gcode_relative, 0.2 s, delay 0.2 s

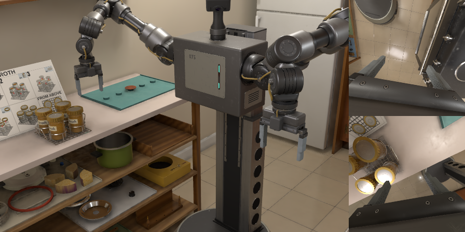R 372 -470 182, 0 0 -100, -97 23 0, 91. L 375 510 228, 0 0 -100, 0 100 0, 110. Base. Camera 1330 1071 801, -63 -67 -39, -71 70 -4

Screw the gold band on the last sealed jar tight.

T1 G91 G1 X0.0 Y0.0 Z0.0 A0.0 B0.0 C0.2 S89.5
